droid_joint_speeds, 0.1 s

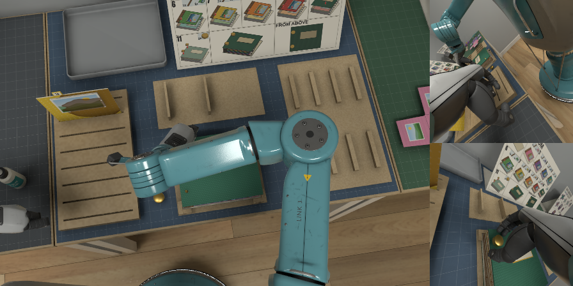R joints 102 23 -98 119 58 -109 131, 474 -103 59, 0 0 -100, 80 -60 0, 43, tips 15 18 124, 23 75 125, 7 76 125. L joints 112 82 -103 135 113 -58 -44, 345 227 94, 0 0 -100, -1 100 0, 23, tips 16 -20 106, 17 -73 107, 6 -44 74. Torso joints 206. Base. Camera 199 -143 979, 29 -4 -95, -14 -99 0

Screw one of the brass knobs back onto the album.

[0.14, 0.62, -0.18, 0.50, -0.53, 1.08, -1.48, 0.55, 0.000, 0.000, 0.000, 0.000, 0.000, 0.000, 0.000, 0.000, 0.000, 0.00, -0.01, 0.00, -0.01, 0.01, 0.00, 0.00, 0.76, 0.000, 0.000, 0.000, 0.000, 0.000, 0.000, 0.000, 0.000, 0.000, -0.002, 0.000, 0.000, 0.00]
